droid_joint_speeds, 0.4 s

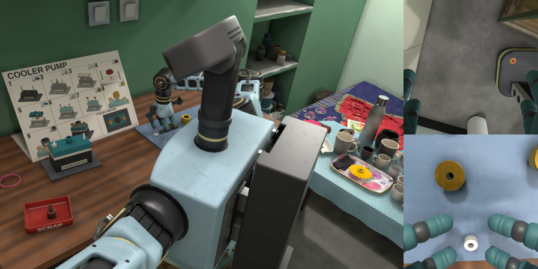R joints 58 81 -68 92 -96 80 34, 435 -475 21, 0 0 -100, -92 40 0, 29, tips 19 -23 108, 19 22 109, -19 22 109, -19 -22 109. L joints 30 119 -26 111 -64 87 -83, 337 471 221, 0 0 -100, 0 -100 0, 112, tips 19 66 131, 19 -66 131, -19 -66 131, -19 66 131. Torso joints 637. Base. Camera -160 576 811, 32 -78 -55, -89 -44 11

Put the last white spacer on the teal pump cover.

[0.01, -0.02, 0.00, 0.00, -0.01, 0.01, 0.01, 0.74, 0.000, 0.000, 0.000, 0.000, 0.000, 0.000, 0.000, 0.000, 0.000, 0.000, 0.000, 0.000, 0.00, 0.00, 0.00, 0.00, 0.00, 0.00, 0.00, 0.00, 0.000, 0.000, 0.000, 0.000, 0.000, 0.000, 0.000, 0.000, 0.000, 0.000, 0.000, 0.000, 0.000, 0.000, 0.000, 0.000]
